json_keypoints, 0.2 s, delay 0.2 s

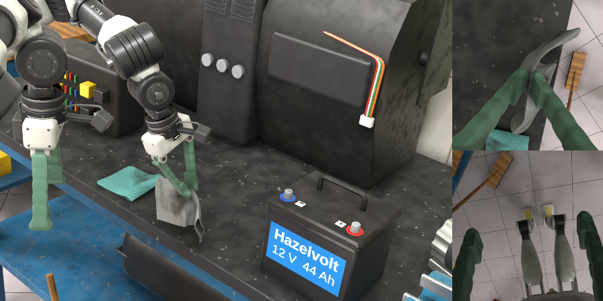R 431 36 1098, 0 0 -100, 0 -100 0, 124. L 674 270 986, 34 9 -93, -68 -67 -31, 2. Camera 598 -845 1669, 12 88 -46, 99 -8 9
{"right": {"points": [430.5, 35.5, 1217.6, 431.3, 107.7, 1097.7, 430.8, -36.3, 1097.5]}, "left": {"points": [632.6, 259.2, 1098.0, 666.3, 262.8, 982.4, 681.3, 277.6, 989.3]}}

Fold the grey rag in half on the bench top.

{"right": {"points": [430.6, 35.6, 1217.8, 431.5, 107.8, 1097.9, 431.0, -36.2, 1097.7]}, "left": {"points": [587.4, 213.1, 1076.3, 619.8, 216.0, 960.1, 636.0, 232.0, 967.5]}}
